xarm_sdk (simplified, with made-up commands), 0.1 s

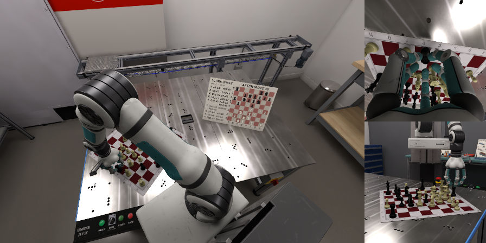R 498 234 78, 0 -1 -100, 92 -39 0, 31, tips 0 -24 146, 22 -7 146, 14 19 146, -14 19 146, -22 -7 147. Base. Camera 4 145 902, 50 -36 -78, -58 -81 0
arm.set_servo_cartesian([497.5, 234.1, 77.6, -180.0, 0.5, 67.0])
arm.set_gripper_position(166)
arm.move_thumb(0.0, -23.7, 146.5)
arm.move_index(22.1, -7.4, 146.3)
arm.move_middle(14.0, 18.7, 146.4)
arm.move_ring(-13.7, 18.8, 146.5)
arm.move_little(-22.3, -7.2, 146.5)
base.move(0.0, 0.0, 0.0)

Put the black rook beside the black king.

arm.set_servo_cartesian([498.3, 234.5, 60.4, -180.1, 0.3, 67.0])
arm.set_gripper_position(134)
arm.move_thumb(0.0, -19.7, 146.5)
arm.move_index(18.6, -6.4, 146.3)
arm.move_middle(11.5, 16.2, 146.4)
arm.move_ring(-11.2, 15.3, 146.5)
arm.move_little(-18.3, -6.2, 146.5)
base.move(0.1, 0.0, 0.0)
